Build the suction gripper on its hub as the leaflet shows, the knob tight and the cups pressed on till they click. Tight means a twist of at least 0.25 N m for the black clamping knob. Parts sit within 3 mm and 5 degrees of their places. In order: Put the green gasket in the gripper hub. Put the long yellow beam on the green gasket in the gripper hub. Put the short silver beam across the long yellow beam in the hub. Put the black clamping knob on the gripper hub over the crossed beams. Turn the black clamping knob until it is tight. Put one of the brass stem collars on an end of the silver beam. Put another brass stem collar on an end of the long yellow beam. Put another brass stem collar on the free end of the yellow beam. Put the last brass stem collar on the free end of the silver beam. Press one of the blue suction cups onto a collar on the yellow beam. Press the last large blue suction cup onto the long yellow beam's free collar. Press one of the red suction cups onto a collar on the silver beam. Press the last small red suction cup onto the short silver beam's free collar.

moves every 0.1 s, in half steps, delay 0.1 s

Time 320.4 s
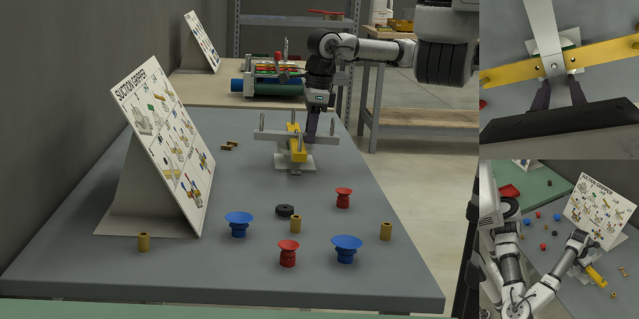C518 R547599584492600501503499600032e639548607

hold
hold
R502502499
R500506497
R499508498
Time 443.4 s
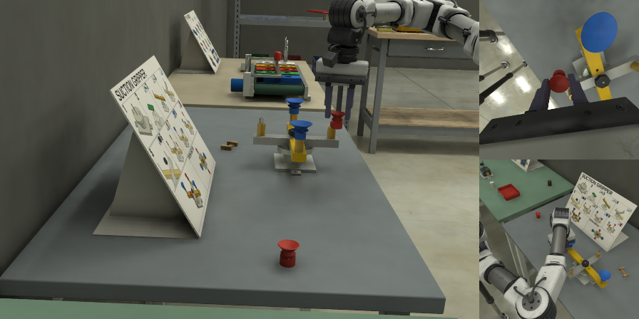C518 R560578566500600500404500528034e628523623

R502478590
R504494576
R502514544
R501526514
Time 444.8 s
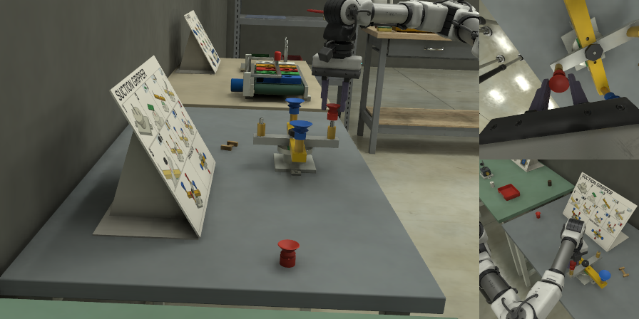C518 R560580584500600500404500528034e641526624

R499508498
R499510498
R500512500
R500512500
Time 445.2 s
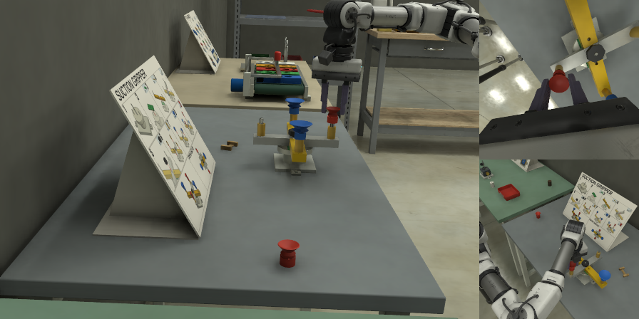C518 R560582584500600500404500528034e641527624

R501508502
R500504500
hold
hold
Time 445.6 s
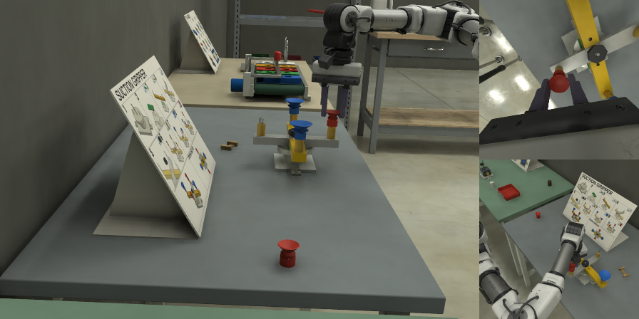C518 R561583584500600500404500528034e641528624

hold
R498504501
R498508501
R498512501
R499516498
R497516500
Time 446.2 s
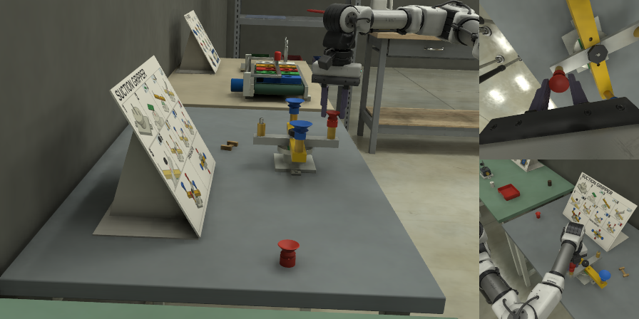C518 R561584584500600500404500528034e641528624

hold
hold
hold
R497508500
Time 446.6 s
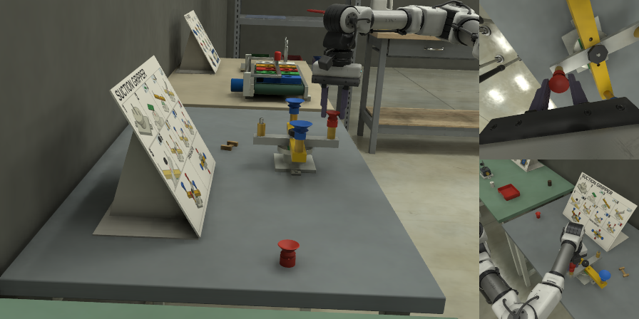C518 R561584584500600500404500528034e641528624

R497502500
R499500498
R499498498
R499496498
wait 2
R499498498498500501524
hold
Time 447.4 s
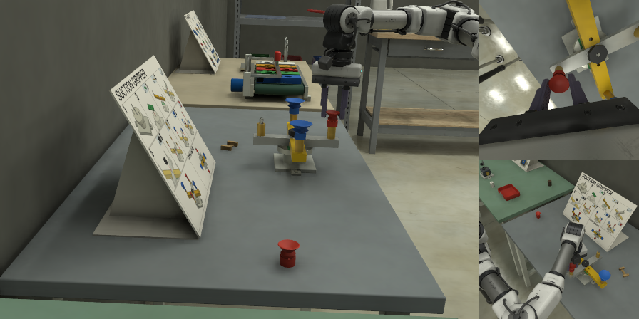C518 R561584584500600501404500528033e641528624

R497500500
hold
hold
hold
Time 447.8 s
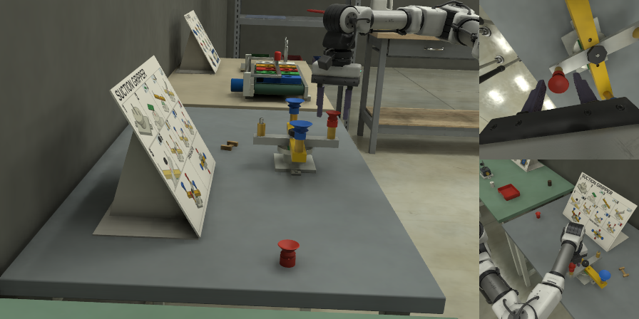C518 R560584584499600500404499528057e641528624

hold
hold
R500486500
R499474496
R495466474
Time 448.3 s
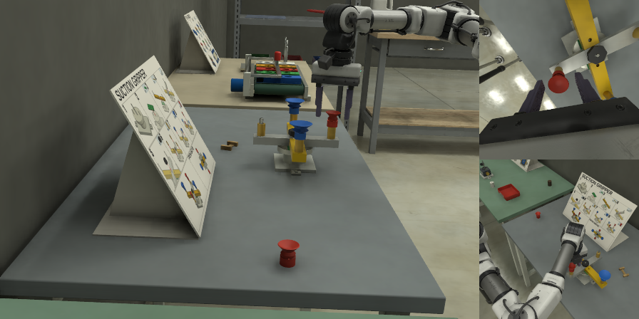C518 R560583584499600500404499528057e641528624

R488468446
R480478419e433486492
R474490406
R470498397500500500500
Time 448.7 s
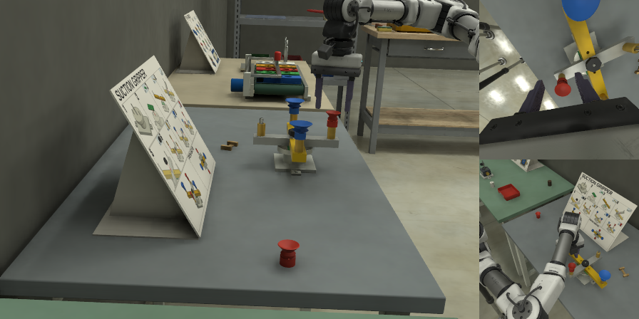C518 R558577574499600500404499528057e633524623

R470502394
R468500395
R467494396
R468496398
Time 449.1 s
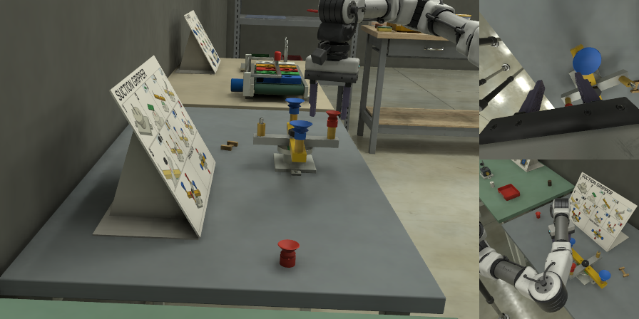C518 R552577552500600501404499528057e613520618

R470500397
R471502395
R472502393
R470508394
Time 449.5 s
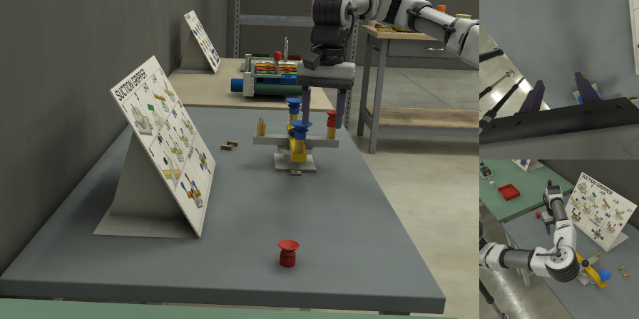C518 R545576530500600500404500528057e592517607

R468512398
R468514398
R470516397
R471518395
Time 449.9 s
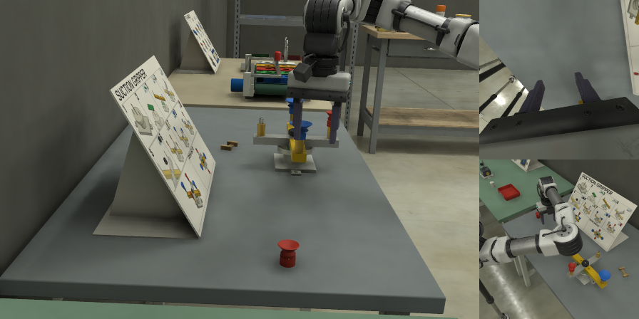C518 R539578508500600501404500528057e575516590

R473520394
R472522397
R471522398
R471520398
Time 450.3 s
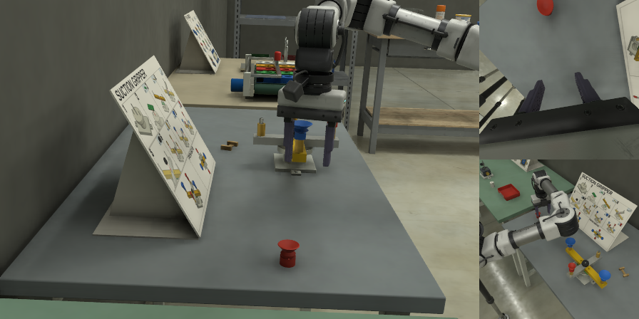C518 R534582488500600500404500528057e562518571

R472520400
R476530407
R477540419
R481548441
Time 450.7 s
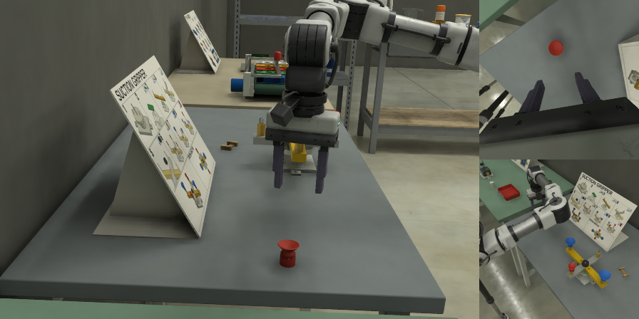C518 R527588465500600501404500528057e555522550

R488550461
R492544483
R498536497
R498520501
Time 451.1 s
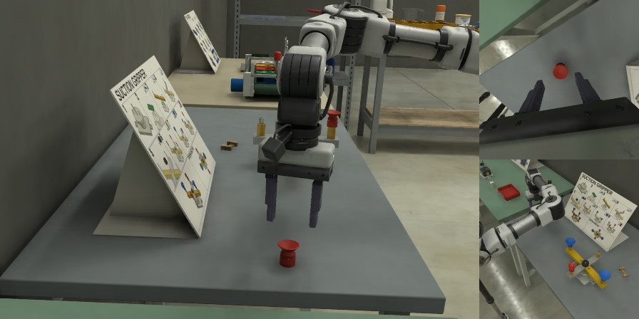C518 R525597455500600500404500528057e553528541

hold
hold
hold
R500508503
R500518503
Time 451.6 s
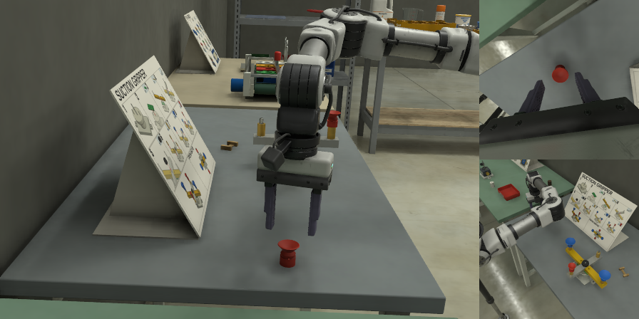C518 R524600455499600500404499528057e553529541

R500532503
R498540504
R498536504
R500526500500500500460
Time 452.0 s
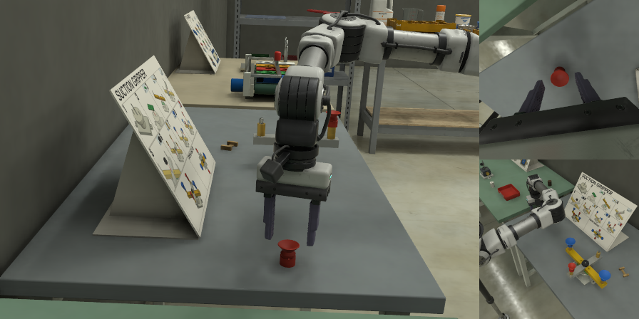C518 R524606456499600500404499528057e552532541

R502514499500500500460
R500506500500500500460
R500500500500500500460
R500500500500500500464
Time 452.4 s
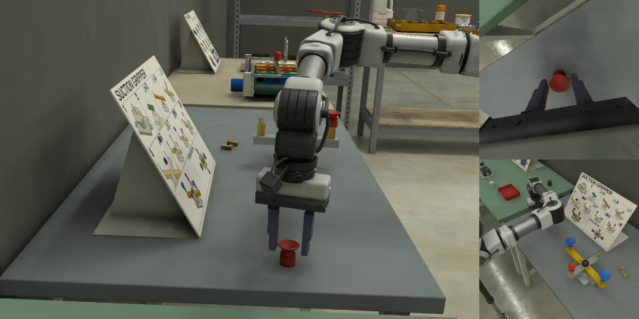C518 R524610456500600500404500528035e552534541

hold
hold
R500488500
R500474500
R500454500
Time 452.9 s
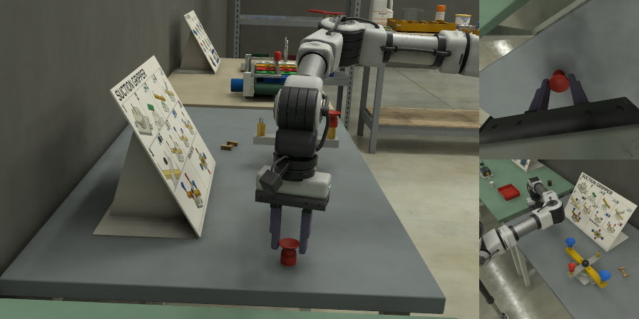C518 R524608456500600500404500528034e552534541

R500440500
R500446500
R500462500
R499482498
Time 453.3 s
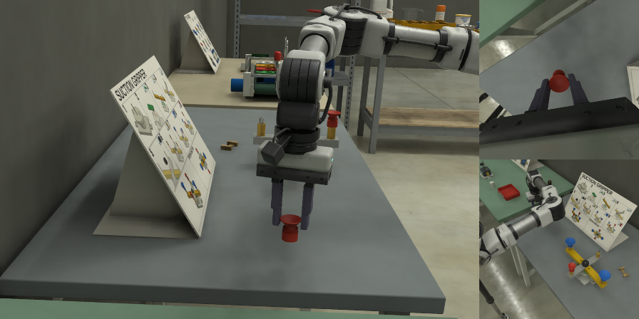C518 R524598456499600500404499528034e553528541

hold
hold
hold
R500498516
R500492536
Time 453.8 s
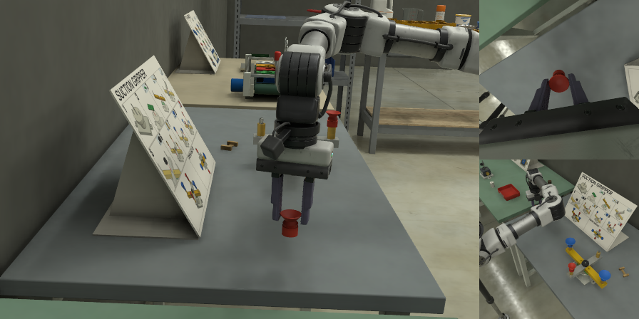C518 R524596456500600500404500528034e553527541

R498486565
R498482588e515494580
R494480606
R492478613
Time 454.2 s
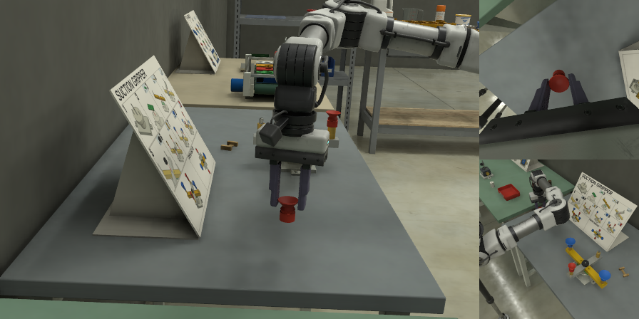C518 R524593468499600500404499528034e555525553

R492478613
R495478611
R495478611
R497478612
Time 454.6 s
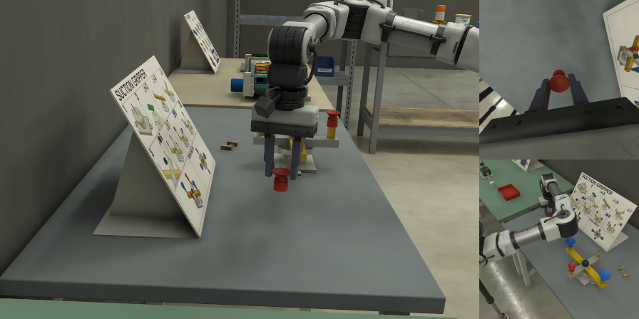C518 R522589492499600500404499528034e562523573

R497480612
R494482612
R494480612
R494478612
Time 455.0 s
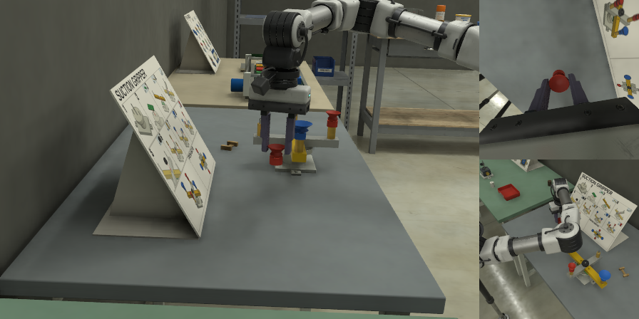C518 R521584516499600500404499528034e573520590

R495478613
R495480613
R492480613
R491482611
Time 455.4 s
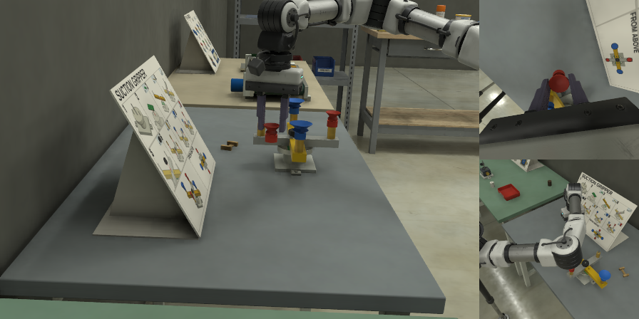C518 R520580539499600500404499528034e585519602

R491480611
R491480611
R492480610
R496482605
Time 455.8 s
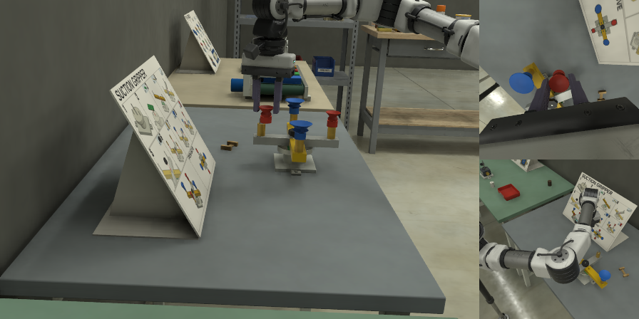C518 R518576563500600500404500528034e596519609

R497492594
R495504578
R497520548
R499528518
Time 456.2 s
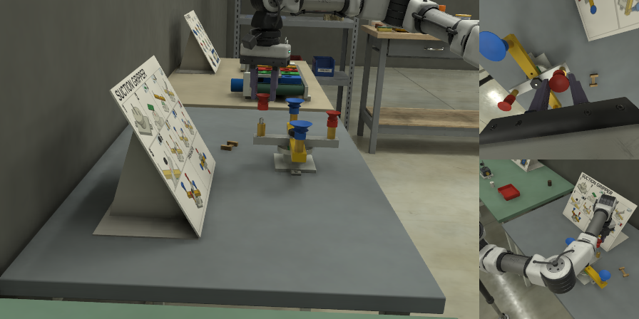C518 R517574583500600500404500528034e602519613

R500522503
hold
hold
hold
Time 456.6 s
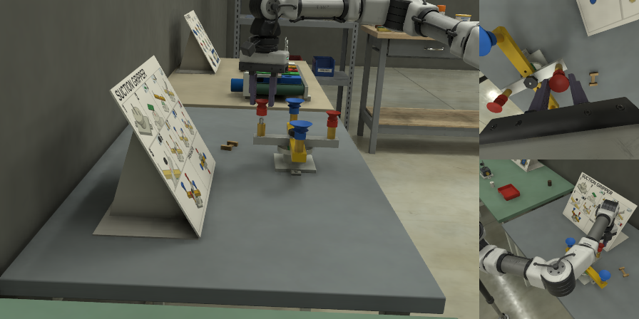C518 R517578585500600500404500528034e603521614

R500504500
R500508500
R502510499
R502508499
R500508500
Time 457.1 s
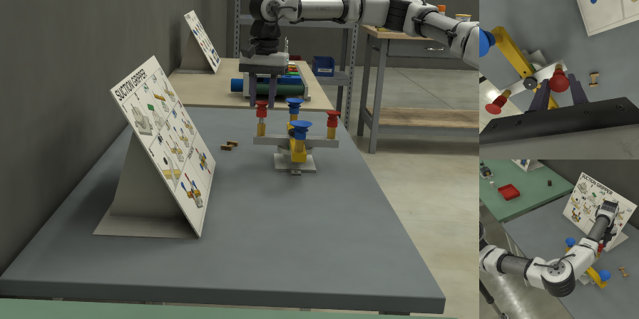C518 R517579585500600500404500528034e603522614

R500508500
R500510500
R500512500
R500512500
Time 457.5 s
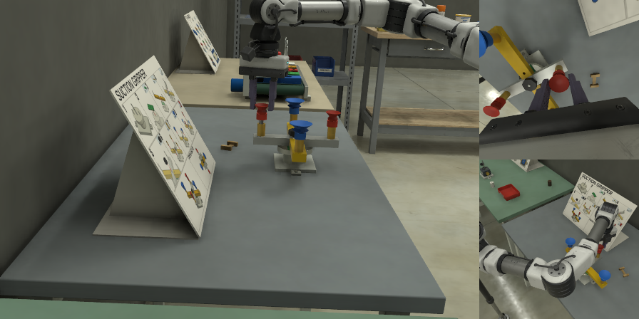C518 R517581585500600500404500528034e603523614

R501510502
hold
hold
hold
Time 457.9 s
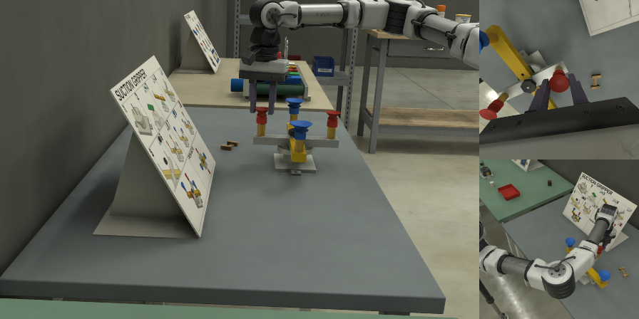C518 R517583585500600500404500528034e603524615

R500504500
R500508500
R500512500
R498516501
hold
R500514500
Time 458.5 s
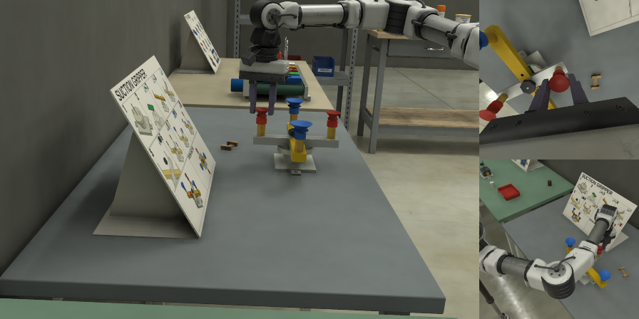C518 R517583585499600500404499528034e603524615

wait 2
R500508500
R500502500
R498498501
R498496501
hold
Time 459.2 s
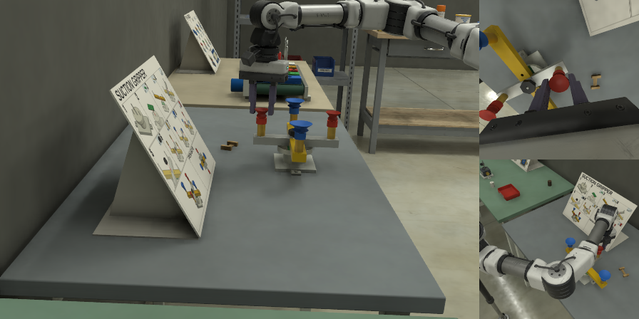C518 R517583585499600500404499528034e603524615

hold
R500498500500500500519
hold
hold
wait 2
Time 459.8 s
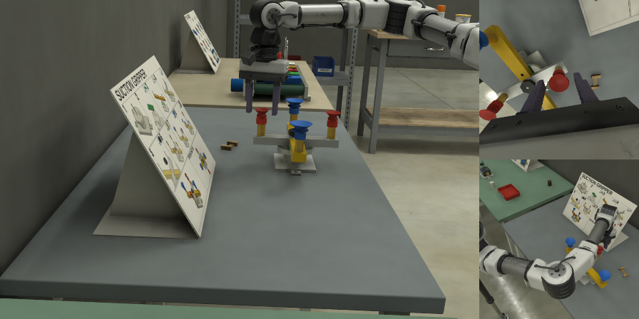C518 R517583585499600500404499528053e603524615

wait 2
R500490500
R502476499
R508458497
R516444495
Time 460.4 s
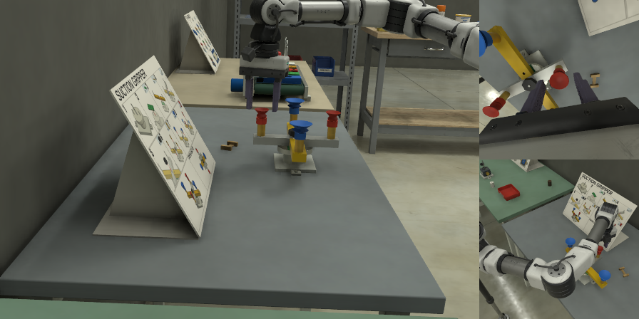C518 R517580585499600500404499528053e603523614

R531438488
R546440481
R557450478
R558460477
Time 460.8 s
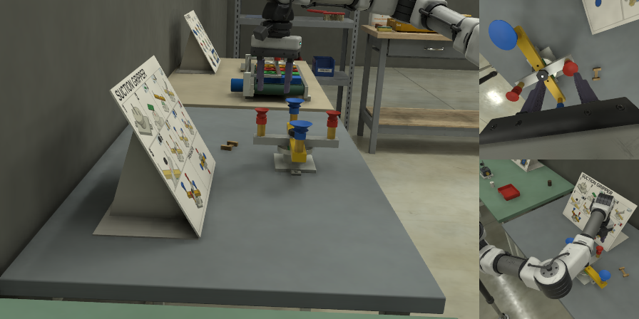C518 R525567582499600500404499528053e608516615

R545474483
R529484488
R513492494
hold
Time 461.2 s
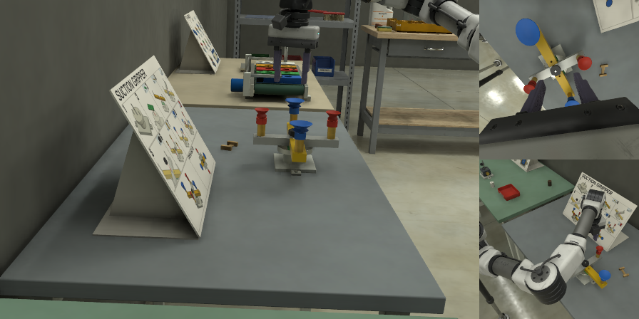C518 R533562579499600500404499528053e615512617

hold
hold
hold
hold
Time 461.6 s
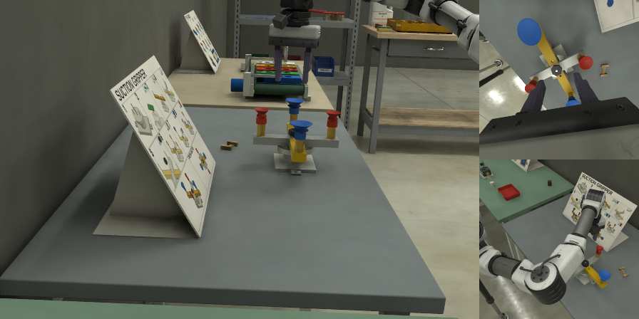C518 R533562579499600500404499528053e615512617

hold
hold
hold
hold
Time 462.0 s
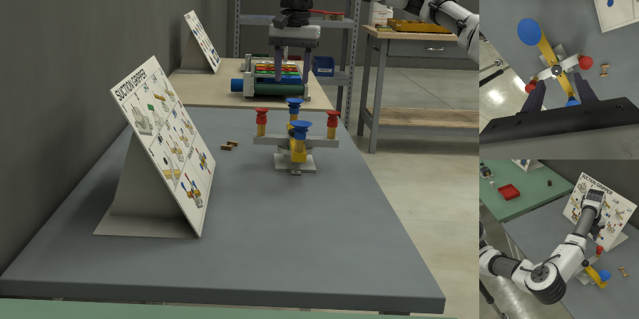C518 R533562579499600500404499528053e615512617

done
